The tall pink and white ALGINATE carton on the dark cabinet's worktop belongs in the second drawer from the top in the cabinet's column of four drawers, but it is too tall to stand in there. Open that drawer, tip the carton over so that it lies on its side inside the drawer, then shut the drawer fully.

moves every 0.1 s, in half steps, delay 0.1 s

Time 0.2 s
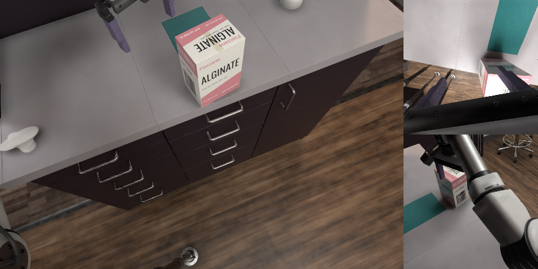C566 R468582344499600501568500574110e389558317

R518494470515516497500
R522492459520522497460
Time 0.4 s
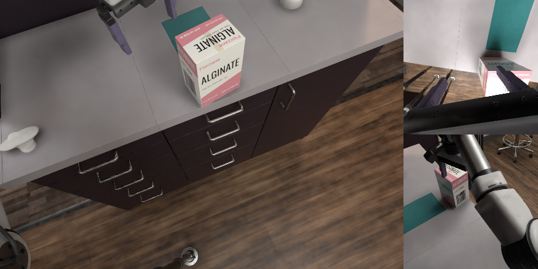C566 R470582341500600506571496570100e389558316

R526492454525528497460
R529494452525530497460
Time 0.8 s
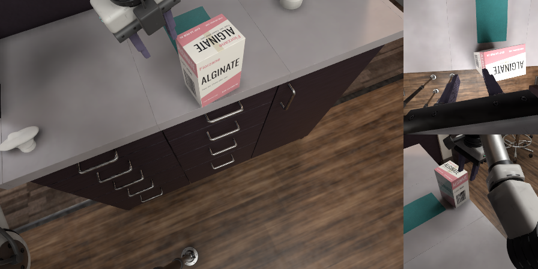C566 R476580331505597523584483552043e388555314

R530512453523530501500e511498502
R530520456522530503500
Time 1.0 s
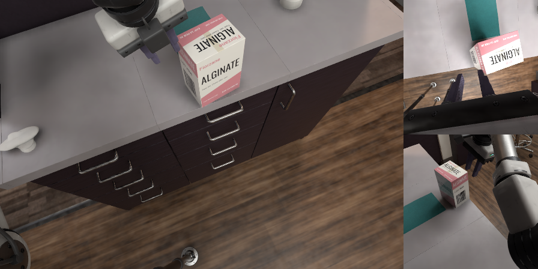C566 R478581327507595529588480543031e388554314

R530530460520530507500
R530542460520530510500
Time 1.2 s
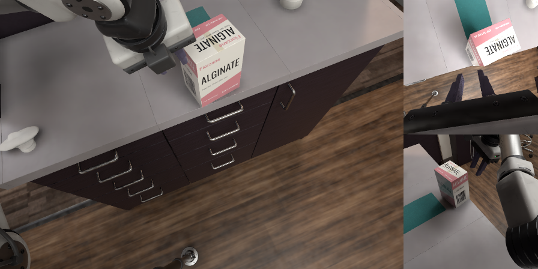C566 R482584322510592538593478528031e390554314

R528556464518530514500
R529568472516528518500e550526521
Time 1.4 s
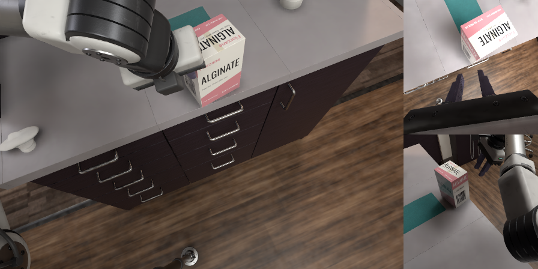C566 R485587319510590542596480519031e393553314

R526582481512526523500e561544530
R523596488510524527500e563534521
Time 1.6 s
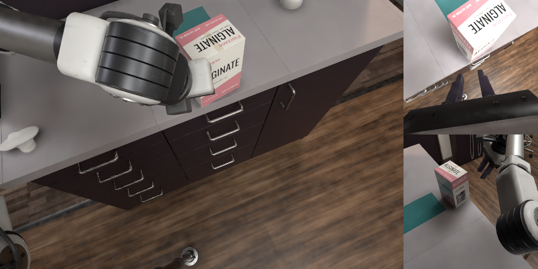C566 R488594315509588547599486508031e398555316

R520600490510522527500e560520511
R519596491508522529500e560520508
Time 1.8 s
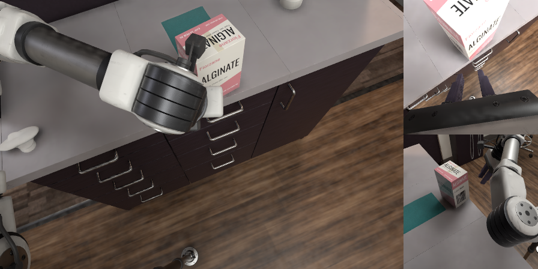C566 R491608314503586550600499496031e404559319

R518592497508522529500
R516586501510522527500
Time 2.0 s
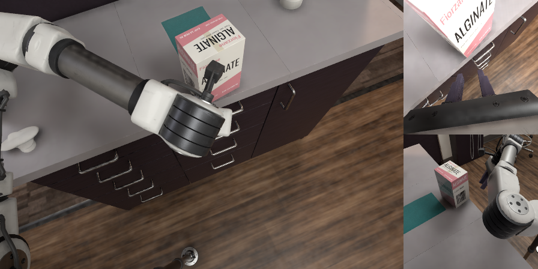C566 R494618313498585553599510488031e411561320

R516580501510524527500
R516576501509526526500
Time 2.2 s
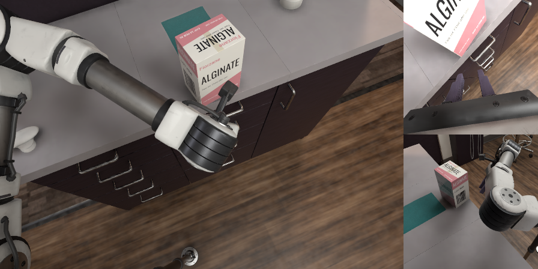C566 R495625313494583556597518483031e418563320

R517572503509528526500
R515568504509528523500
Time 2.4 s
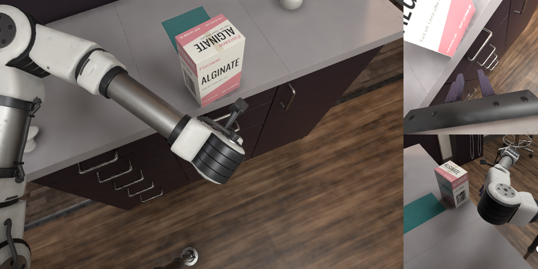C566 R497636314491579560591531472031e424565320

R514566505509526523500
R514564505509526523500
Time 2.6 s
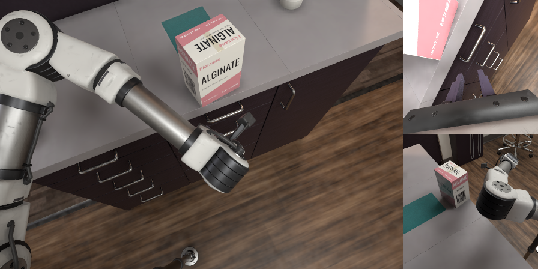C566 R499643314490576564584541464031e429568320

R515560507509528523500
R515556507509530523500
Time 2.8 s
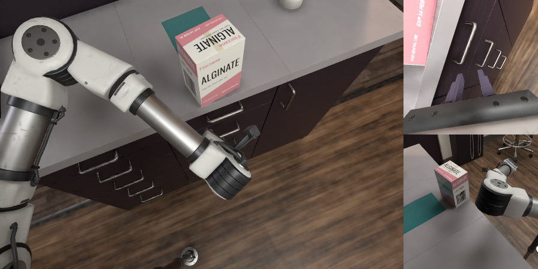C566 R500650315490573568576549458031e434571319

R514556505509530523500
R514554505509530523500
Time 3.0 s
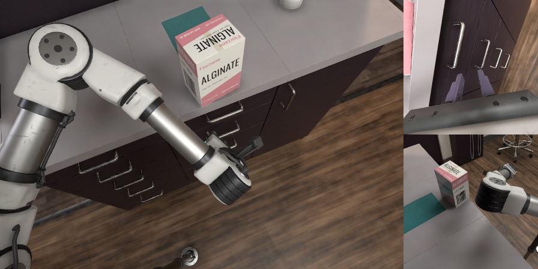C566 R502656316491569571566558452031e439573319

R513554508509528523500
R513554508508528521500
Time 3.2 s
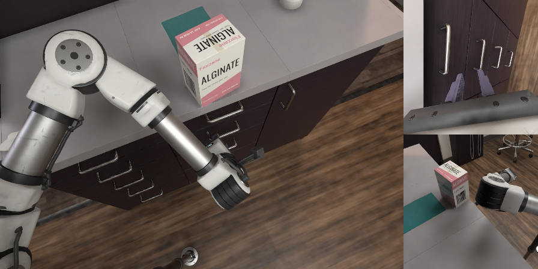C566 R503662317493566575555565448031e443576318

R515554507508530521500
R515554507509530523500
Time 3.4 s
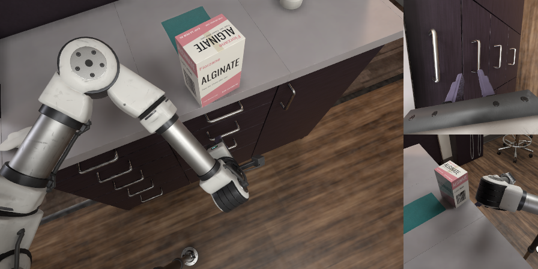C566 R504666318495564577547569445031e447579317

R512548506507524520500
R510536503505518514500
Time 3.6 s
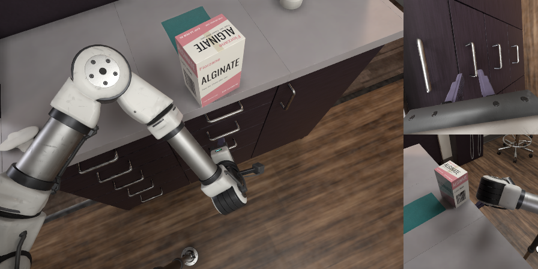C566 R506674319499560580531576443031e450581315

R506520501504512509500
R503508500
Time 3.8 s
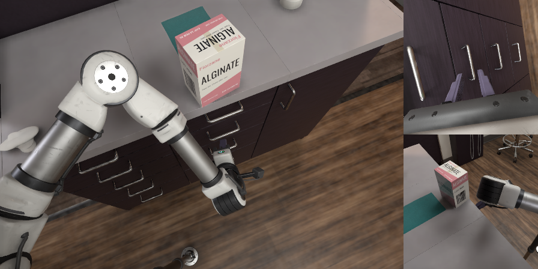C566 R507676319500559581526578443031e453584314

hold
hold
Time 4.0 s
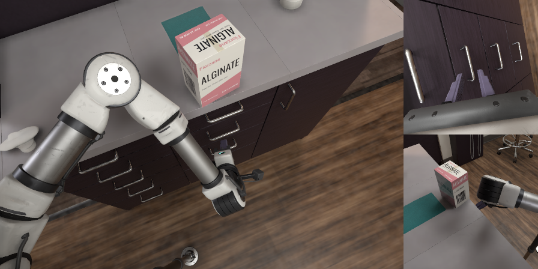C566 R508678319501558581522579443031e454584314

R500502503
R501508512
R503520525
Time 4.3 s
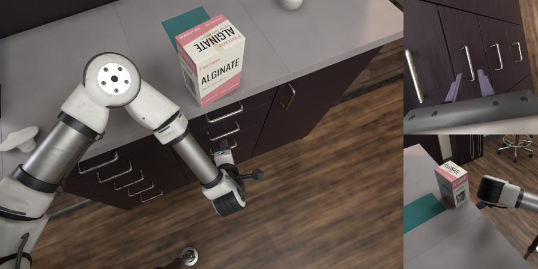C566 R508678319501558581523579443031e453584314

R505532544
R507542557
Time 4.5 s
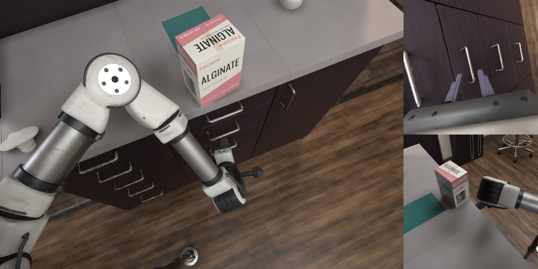C566 R508679321501558581523579443031e453585314

R506540552
R504532542
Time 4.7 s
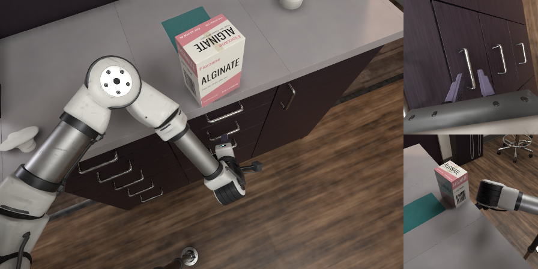C566 R509684328501558581523579443031e452588315

R502522530
R501516522
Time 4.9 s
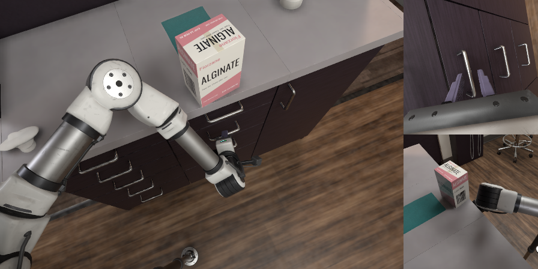C566 R509688333501558581523579443031e451591316

R501508512
R500502503
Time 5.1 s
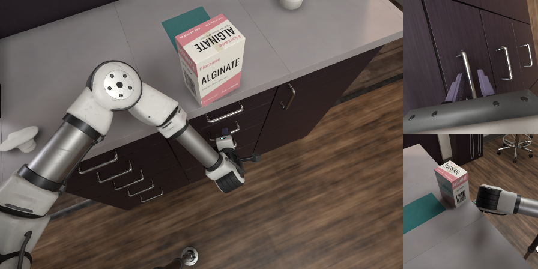C566 R509689335501558581523579443031e451592316

hold
hold
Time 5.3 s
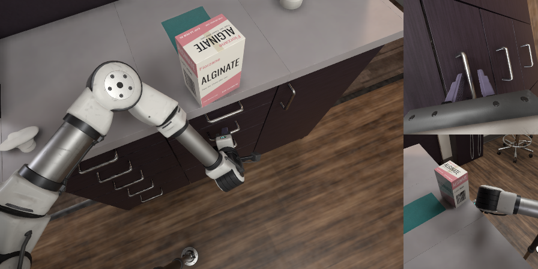C566 R509690336501558581523579443031e451592316

R500500500500500500469
hold
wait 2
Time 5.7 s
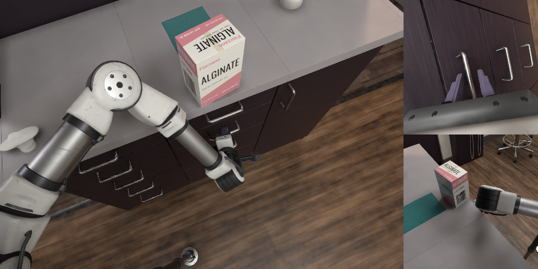C566 R509690336501558581523579443031e451592316

hold
hold
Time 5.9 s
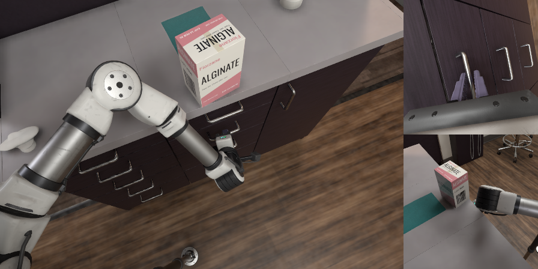C566 R509690336501558581523579443016e451592316

R502504493
R505504484
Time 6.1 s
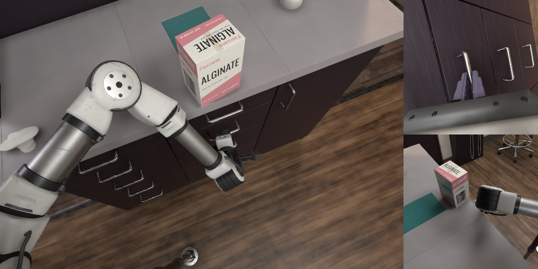C566 R509689336501558582523579444010e451592316

R512504469
R521504445e531506482
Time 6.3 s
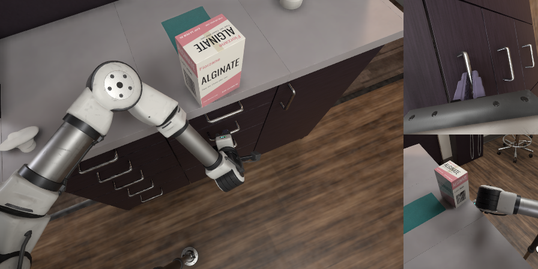C566 R509689336500557582524580444010e451592316

R529504424e539506476
R536504407e548516470
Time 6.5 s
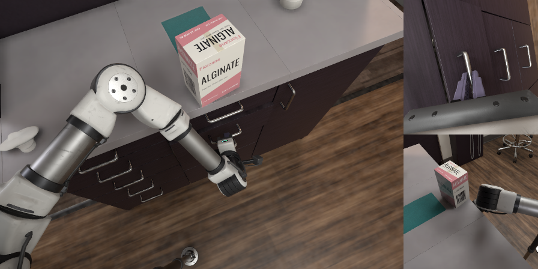C566 R510689333500557582524580444010e454593315

R540504399e554522465
R542504395e556520459
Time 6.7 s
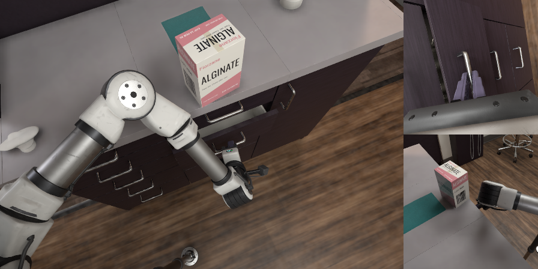C566 R513689325500557582524580445010e459594312

R541504393
R542504395
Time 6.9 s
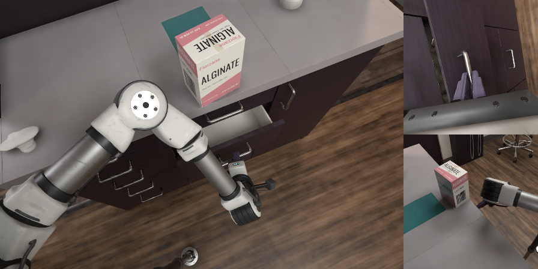C566 R517689315500557582524580445010e465597307

R541504393
R541504393
